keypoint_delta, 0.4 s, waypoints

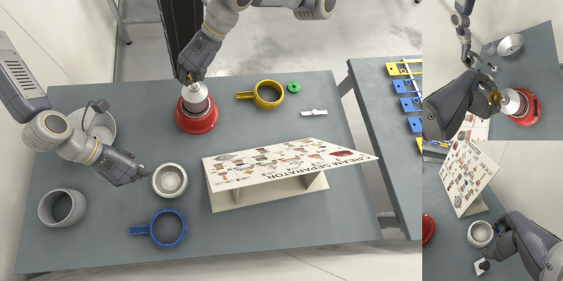R -186 617 143, 17 96 21, 75 1 -66, 34, tips 15 13 125, 15 81 126, 6 43 74, -10 40 66, -22 39 60. L -36 536 383, 1 100 1, 75 -1 66, 29, tips 15 -24 124, 24 -67 125, 6 -68 125, -10 -42 56, -22 -42 51. Base. Camera 791, 2 94 33, 100 -2 0

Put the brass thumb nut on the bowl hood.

R495503492507500499498500501t500500500i500500500m500500500r500500500l500500500 L497514501487500488509499508t502477493i498513496m500511496r500500500l501501500 B500500500
